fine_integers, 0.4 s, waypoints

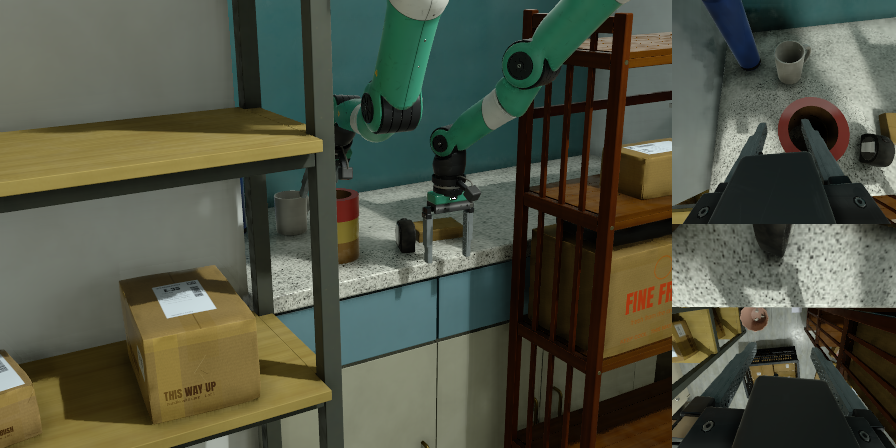R 335 -31 37, 0 0 -100, 0 -100 0, 80. L 517 192 162, 61 5 -79, 9 -100 0, 50. Base. Camera -989 732 604, 89 -34 -31, -37 -93 -3
33455,-3120,3699,-31411,-2,20,8000,51693,19203,16153,-29445,-1322,-10077,4968,0,0,0

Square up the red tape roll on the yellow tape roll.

33471,-3118,3696,-31416,-1,0,8000,48711,18921,21744,-28333,-1283,-12716,7968,3,1,0
